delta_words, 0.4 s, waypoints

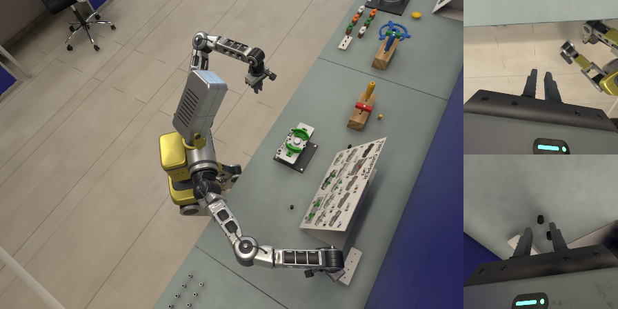R 198 1260 145, 0 100 0, -60 0 80, 35. L -20 1118 944, -1 100 0, -75 0 -66, 16. Base. Camera 1316, -12 88 47, 99 13 0

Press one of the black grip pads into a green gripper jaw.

R down 10 cw 1 L right 0 B500500500
